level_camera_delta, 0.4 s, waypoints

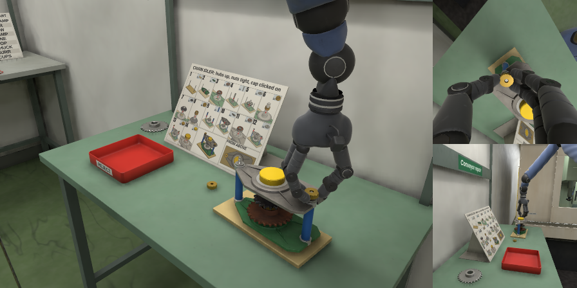R 199 406 618, -1 100 0, -100 -1 -2, 18, tips 0 -20 175, 15 20 177, -15 20 177. Base. Camera 562, 0 44 90, 100 0 0

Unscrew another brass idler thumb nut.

R500498503501407500486t500518492i500486495m500485495 B500500500
